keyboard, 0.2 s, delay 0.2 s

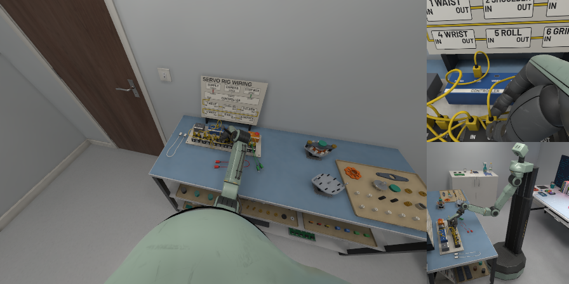R 55 707 645, -57 80 21, 44 7 89, 0, tips 17 42 148, 23 66 150, 8 54 76, -14 52 67. Base. Head -8 50. Camera 778, 0 76 65, 100 0 0

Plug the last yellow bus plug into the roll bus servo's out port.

> a1 r11 i1 l1 thumb -2 -16 8 index -3 16 8 middle 0 0 5 ring 0 -1 2
